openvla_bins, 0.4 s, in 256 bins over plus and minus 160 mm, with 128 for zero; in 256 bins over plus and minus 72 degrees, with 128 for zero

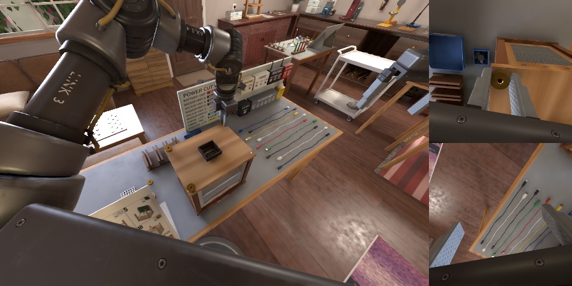R 449 -95 368, 0 64 77, -98 -16 13, 110. L 41 -93 616, 1 64 77, 43 69 -58, 26. Base. Head 12 50. Camera 1454, 0 -64 -77

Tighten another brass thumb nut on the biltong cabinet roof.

128 128 128 128 128 128 255 128 129 128 129 182 194 30 128 128 128 128 128
